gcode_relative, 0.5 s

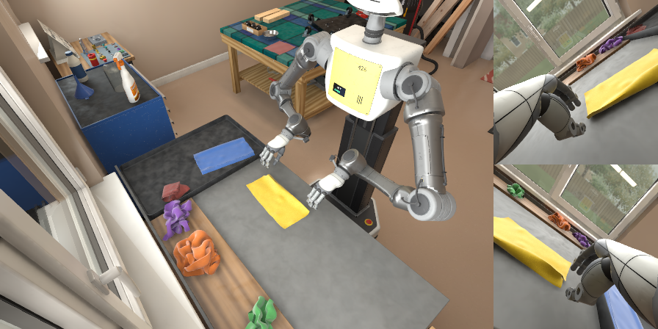R 420 -144 62, 38 1 -93, 93 1 38, 37, tips 14 24 134, 25 77 136, 6 77 136, -11 77 131. L 418 149 62, 38 0 -92, -92 -1 -38, 35, tips 14 -25 134, 25 -77 135, 7 -76 135, -11 -77 131. Base. Camera 1025 611 1061, -37 -59 -72, -81 58 -7

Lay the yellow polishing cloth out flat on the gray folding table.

T1 G91 G1 X6.1 Y-16.6 Z25.1 A-0.1 B3.6 C0.1 S36.7
T2 G91 G1 X5.1 Y15.7 Z24.6 A-0.2 B3.6 C-0.1 S35.5
